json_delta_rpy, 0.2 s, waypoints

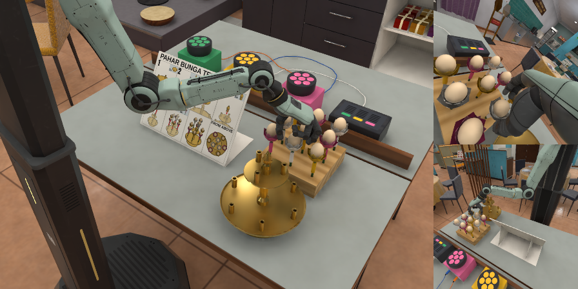R 526 -405 190, 0 0 -100, 63 -77 0, 70, tips 19 11 149, 31 100 150, 8 100 150, -13 48 79. Base. Camera -371 -978 1060, 52 54 -66, 72 -69 0

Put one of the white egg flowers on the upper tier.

{"arm": {"position": {"x": 0.7, "y": 0.6, "z": -9.1}, "thumb": {"thumb_x": 0.0, "thumb_y": -0.7, "thumb_z": -0.3}, "index": {"index_x": 0.0, "index_y": 0.2, "index_z": 0.0}, "middle": {"middle_x": -0.1, "middle_y": 0.3, "middle_z": 0.3}, "ring": {"ring_x": 0.0, "ring_y": 0.0, "ring_z": 0.1}}}
